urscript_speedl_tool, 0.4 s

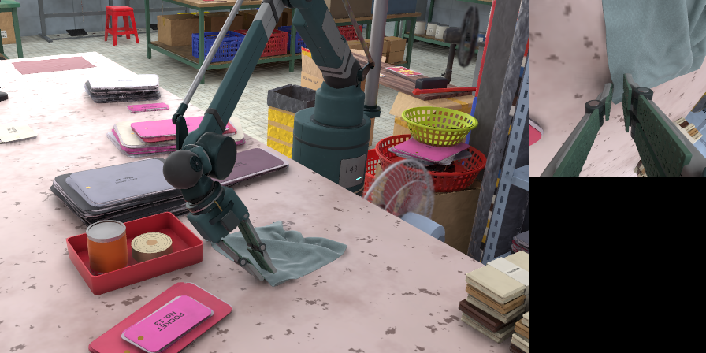R 14 732 1119, 57 82 4, 67 -48 57, 18. Camera 1515, 1 41 91, 100 -3 0

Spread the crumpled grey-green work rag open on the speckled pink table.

speedl(in_tool([0.000, 0.000, -0.024, 0.00, 0.00, 0.00]), a=5)
rq_move(228)
